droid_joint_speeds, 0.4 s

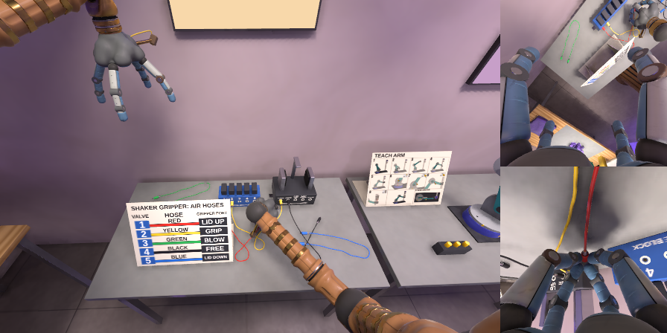R joints 33 20 -72 90 -14 -81 27, 725 -114 57, 54 -25 -80, 83 30 47, 10, tips 0 -16 179, 19 4 178, 0 13 176, -13 0 177. L joints 46 106 -78 76 -77 105 -56, 764 336 658, 0 0 -100, 0 -100 0, 195, tips 0 110 179, 110 0 179, 0 -110 179, -110 0 179. Torso joints 516. Base. Camera 120 -1 964, 72 -3 -70, -4 -100 0

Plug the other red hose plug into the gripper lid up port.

[0.33, -0.14, -0.07, 0.18, 0.15, 0.30, -0.35, 0.96, 0.000, 0.000, 0.000, 0.000, 0.000, 0.000, 0.000, 0.000, 0.000, 0.000, 0.000, 0.000, 0.00, 0.00, 0.00, 0.00, 0.00, 0.00, 0.00, 0.00, 0.000, 0.000, 0.000, 0.000, 0.000, 0.000, 0.000, 0.000, 0.000, 0.000, 0.000, 0.000, 0.000, 0.000, 0.000, 0.000]
